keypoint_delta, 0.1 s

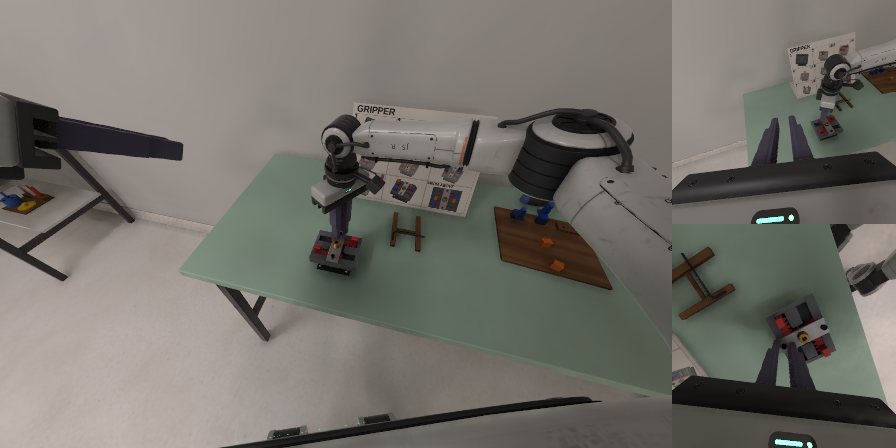R 11 451 388, -1 100 0, -77 -1 -64, 17. L -233 155 281, 35 58 73, 90 0 -43, 19. Base. Head -7 48. Camera 531, 0 74 67, 100 0 0

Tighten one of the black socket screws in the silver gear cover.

R500500500499500501501500498 L500500500 B500500500 E500500
